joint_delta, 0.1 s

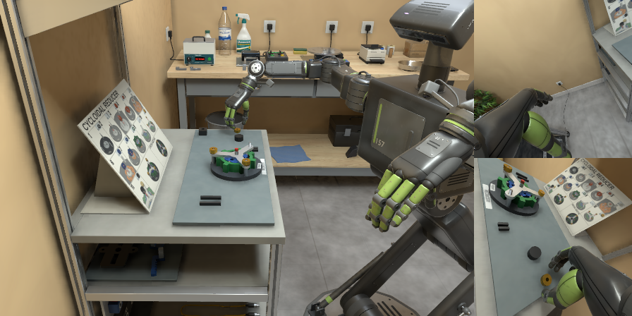R joints 94 109 -96 85 116 -63 -51, 307 -612 53, -1 -1 -100, 94 35 -1, 42, tips 15 18 124, 24 76 125, 6 75 125, -10 40 66, -21 39 60. L joints 117 80 -73 130 -87 97 -130, 349 305 261, 0 0 -100, -100 -1 0, 96, tips 15 12 123, 21 -106 124, 4 -106 125, -13 -107 122, -28 -104 102. Torso joints 361. Base. Camera 781 691 618, -30 -83 -46, -94 34 1

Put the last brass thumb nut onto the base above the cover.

R499495493496503507497501t500500500i500500500m500500500r499500500l500500500 B500500500
